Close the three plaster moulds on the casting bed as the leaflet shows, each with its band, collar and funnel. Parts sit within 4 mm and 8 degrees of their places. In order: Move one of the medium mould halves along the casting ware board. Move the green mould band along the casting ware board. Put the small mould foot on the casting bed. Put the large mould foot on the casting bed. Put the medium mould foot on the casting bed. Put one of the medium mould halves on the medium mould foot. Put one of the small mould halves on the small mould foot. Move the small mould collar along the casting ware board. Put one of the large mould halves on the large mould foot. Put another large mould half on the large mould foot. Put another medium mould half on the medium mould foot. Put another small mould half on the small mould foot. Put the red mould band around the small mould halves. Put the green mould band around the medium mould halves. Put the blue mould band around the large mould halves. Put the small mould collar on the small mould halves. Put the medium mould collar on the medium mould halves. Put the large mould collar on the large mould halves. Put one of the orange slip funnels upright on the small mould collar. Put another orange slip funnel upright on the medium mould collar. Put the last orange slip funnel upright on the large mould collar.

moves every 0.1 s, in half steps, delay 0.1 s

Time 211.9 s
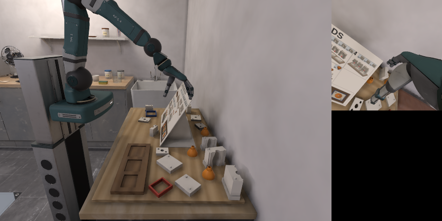C521 R515556445500600501599500485096t515488623i521606624m504606625e412457456

hold
Rm500498500
Ri498500500m500481499
Ri496500500m500456485
Ri495500500m501445462
Rm502458456
Ri498500500m502481468
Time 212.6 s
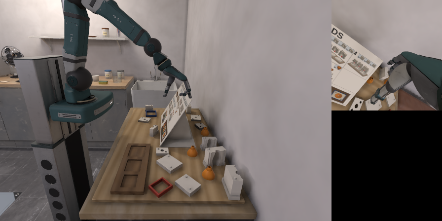C521 R515556445500600501599500485076t515488623i517605624m505554600e412457456

Rm501495486
Rm501498493
Rm500500495
R500490500
R500474500
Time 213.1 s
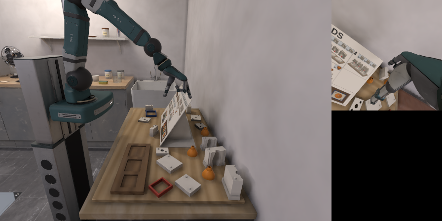C521 R515556445500600501599500485071t515488623i516605624m506543575e412457456

R507454499501500504500
R516438496501500510500
R531426492502500520500
R547414491504500530500
R555406488505500537500
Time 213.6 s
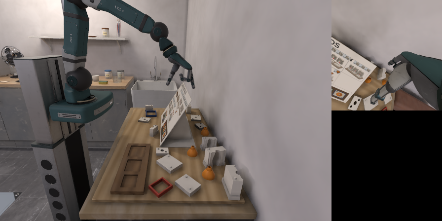C521 R519541444490599502598510485072t515488623i516605624m506544574e411457456

R558404488505500537500
R555408488504500535500
R551414490505500534500
R544426491504500530500
R537438492504500524500
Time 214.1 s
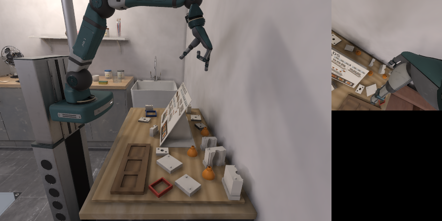C521 R532517442459591506590541486072t515488623i516606624m506544574e436465452

R528452492502500520500
R520466495501500516500
R514484497501500510500
R507498499501500507500
R503502500
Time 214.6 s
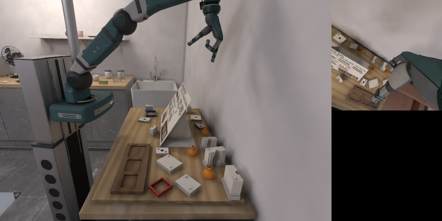C521 R538507440447585508584553487072t515488623i516606624m506544574e458481448

hold
hold
R500502500
hold
hold
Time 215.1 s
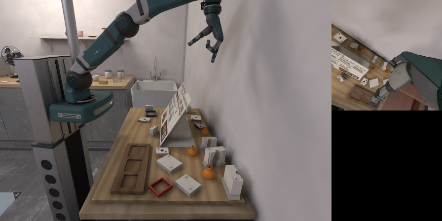C521 R538507440446584508583554487072t515488623i516606624m506544574e461483448

R500494500e501496499
R500482500e501484499
R500466500e503470500
R500452500e507466499
R500446500e511470497
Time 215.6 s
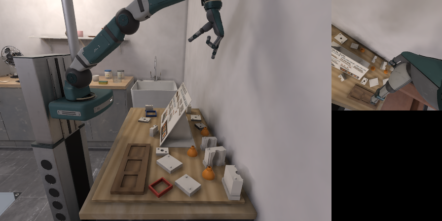C521 R538502440446584508583554487072t515488623i516606624m506544574e461480448

R500454500e506464500
R500460500e500458500
R499460499e500458500
R499460499e501460499
R501470499e493452501
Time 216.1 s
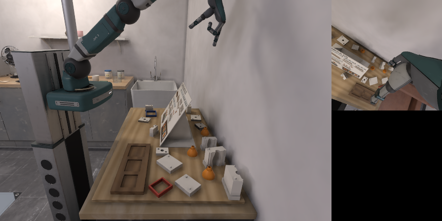C521 R538490440446584508583554487072t515488623i516606624m506544574e462471448

Re490460501
hold
hold
R500498500
hold
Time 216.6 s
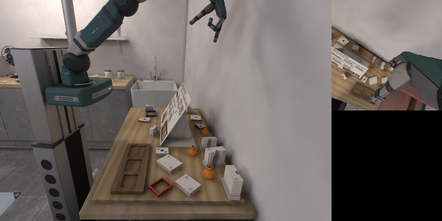C521 R538488440446584508583554487072t515488623i516606624m506544574e461464448

R499500501
R496506501499498496500
R493516501499498490500
R487534501497500486500
R484556501497500483500
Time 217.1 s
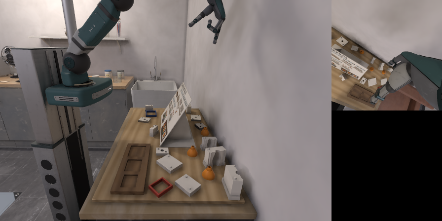C521 R538490440450586507585551487072t515488623i516606624m506544574e456459449

R482576501498500477500
R480588502496500473500
R477592502496500470500
R477596502496500470500
R477598502496500470500
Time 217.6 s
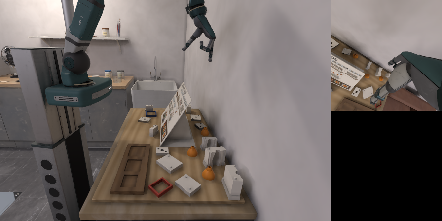C521 R533512441469595504594531486072t515488623i516606624m506544574e436445452

R477596502496500470500
R480588502496500473500
R482580501496500476500
R484570501498500480500
R490558501497500483500
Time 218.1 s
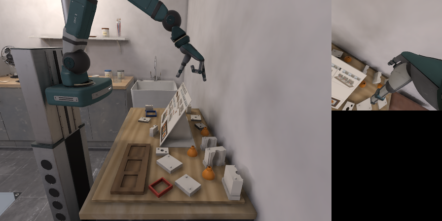C521 R529536441492600501599508485072t515488623i516606624m506544574e426441453

R493544501499500487500
R496534501
R497518500
hold
hold
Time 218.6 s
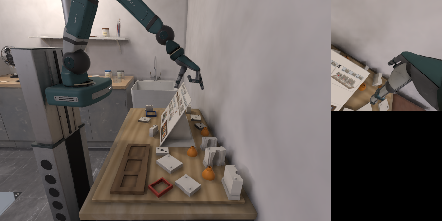C521 R528545442500600500599500485072t515488623i516606624m506544574e427441453

B499500500
B490500500
R500500500 B476500500
B461500500
B454500500
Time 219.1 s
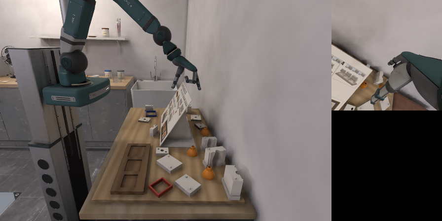C521 R522545442499600500599501485072t515488623i516606624m506544574e423441454

B456500500
B468500500
R507504499500500500500 B484500501
B496500504
B502500510
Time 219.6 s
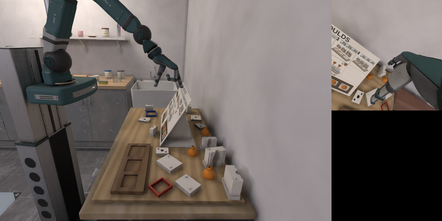C521 R505544446500600500599500485072t515488623i516606624m506544574e405441457

B502500518
B502500526
B503500533
B504500541
B505500548
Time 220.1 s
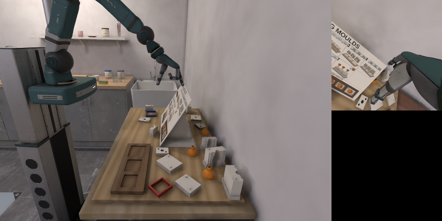C521 R507545458500600500600500494072t515488623i516606624m506544574e406441460

R500500503 B505500554
B505500560
B505500566
B506500571
B507500575
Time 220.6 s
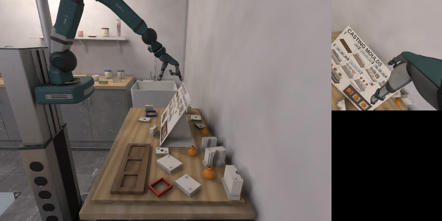C521 R508545489500600500599500515072t515488623i516606624m506544574e409441469

B507500579
B507500582
R499500501 B508501584
B508501586
B508501587
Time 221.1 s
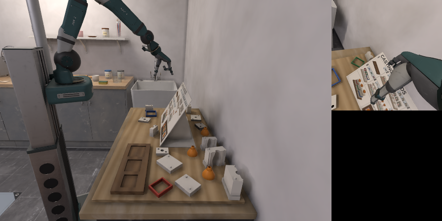C521 R498545531500600500590500544072t515488623i516606624m506544574e409441482

B508501587
B508501586
B507501584
B507501583
B507501581
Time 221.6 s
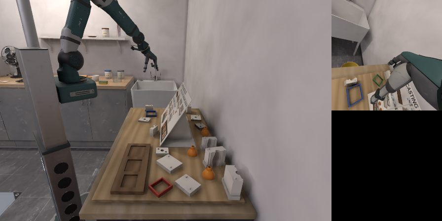C521 R474545570500600500572500569072t515488623i516606624m506544574e405441495

B507501576
B506500572
B506500567
B506500562
R500498500 B505500557
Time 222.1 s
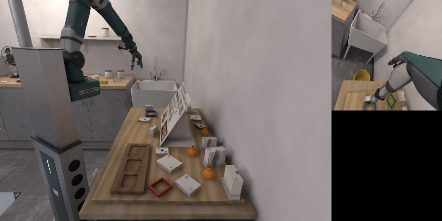C521 R445545595500600500551500586072t515488623i516606624m506544574e398441506

B504500550
B504500544
R500500497 B503500536
B502500529
B502500520
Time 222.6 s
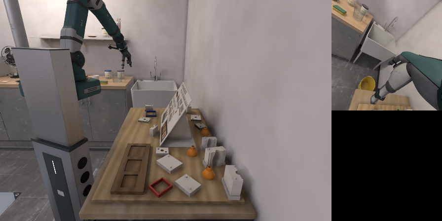C521 R425545607500600500536500593072t515488623i516606624m506544574e392441511

B502500513
R503500500
B508500501
B522500499
B537500500
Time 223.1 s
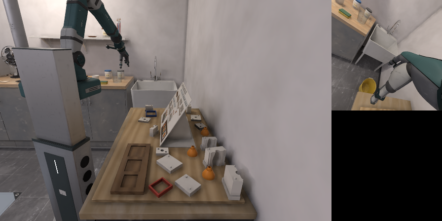C521 R421544610500600500533500594072t515488623i516606624m506544574e391441513

R503506511 B549500500
B557500500
B559500500
B555500500
B548500500
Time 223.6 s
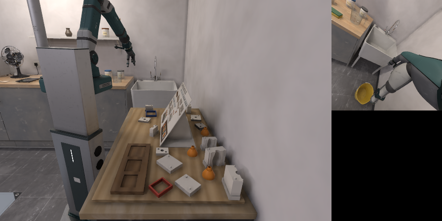C521 R431545637500600500533500594072t515488623i516606624m506544574e399441537

B537500500
B522500500
B508500499
B501500495
B500500487
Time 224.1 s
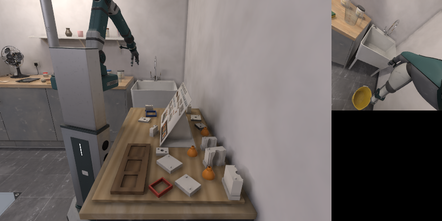C521 R436545649500600500534500594072t515488623i516606624m506544574e405441553

B501500478
R503502503 B502500471
R503500500 B503500465
B503500458
B504500451
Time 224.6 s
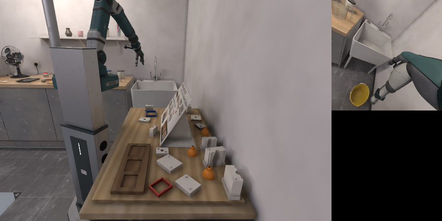C521 R449545645500600500542500591072t515488623i516606624m506544574e409441552

B505500445
R501500499 B505500440
R501500499 B506500434
B506500429
B506500425
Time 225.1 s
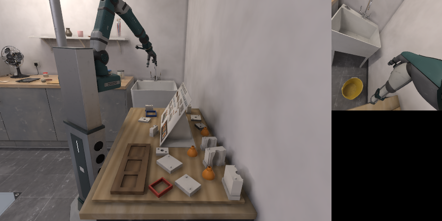C521 R478545631500600500561500579072t515488623i516606624m506544574e418441549

B507500422
B507500419
R501500499 B507500416
B507500413
B508500413
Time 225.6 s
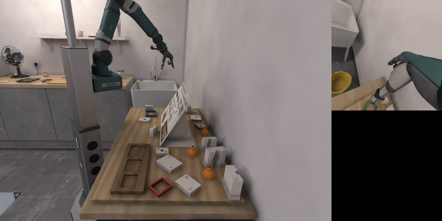C521 R510545604500600500581500558072t515488623i516606624m506544574e429441543

R501500499 B508500412
B508500412
B508500413
B508500414
B507500416
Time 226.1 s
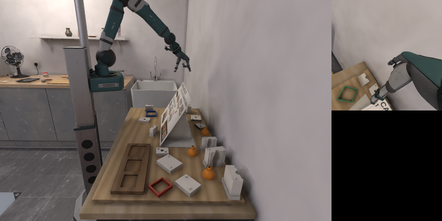C521 R535545565500600500595500530072t515488623i516606624m506544574e439441533

B507500419
B507500422
B507500426
R500500500 B506500430
B506500436
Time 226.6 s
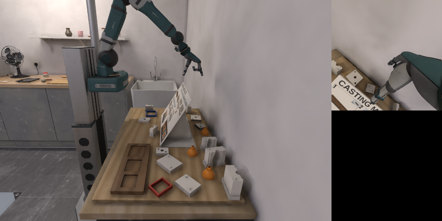C521 R546545525500600500600500502072t515488623i516606624m506544574e445441521

B505500442
B505500448
R500500500 B504500455
B504500461
B503500468
